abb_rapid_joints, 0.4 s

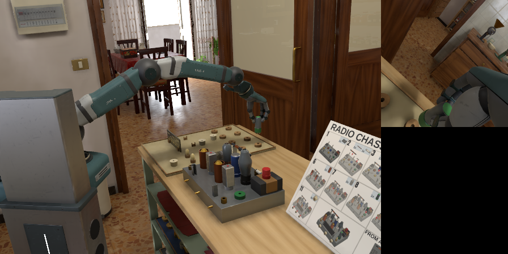R joints 55 56 51 36 0, 512 -619 951, 0 0 -100, 57 -82 0, 19, tips 15 30 124, 21 64 125, 4 65 125. Torso joints 582. Base. Camera -944 -660 1422, 92 21 -32, 20 -98 -8
MoveAbsJ [55.0,55.9,50.7,36.2,0.0], vmax, fine, tool0;
g_MoveTo 18.9;
Set_thumb [15.4,30.5,123.9];
Set_index [21.1,63.9,124.8];
Set_middle [4.3,64.8,125.1];
Set_torso [581.6];
Set_base [0.0,0.0,0.0];

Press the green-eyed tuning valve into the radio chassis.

MoveAbsJ [55.0,52.5,42.9,47.5,0.0], vmax, fine, tool0;
g_MoveTo 3.7;
Set_thumb [17.0,46.1,119.1];
Set_index [20.4,54.5,121.9];
Set_middle [4.6,58.6,122.7];
